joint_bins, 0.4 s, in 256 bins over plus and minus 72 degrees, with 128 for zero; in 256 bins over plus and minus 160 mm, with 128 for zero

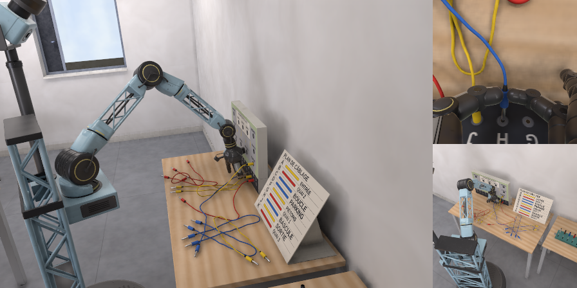R joints -17 49 -27 94 30 34 -94, 826 -28 32, 17 -6 -98, 34 94 0, 5, tips 0 -15 158, 30 95 176, 0 13 161, -30 95 177. Torso joints 470. Base. Camera -82 -1439 888, 45 81 -37, 86 -51 -7

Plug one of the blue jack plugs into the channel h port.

128 129 128 126 128 129 129 0 128 128 128 128 128 128 128 128 128 128 128 128 128 128 128 128
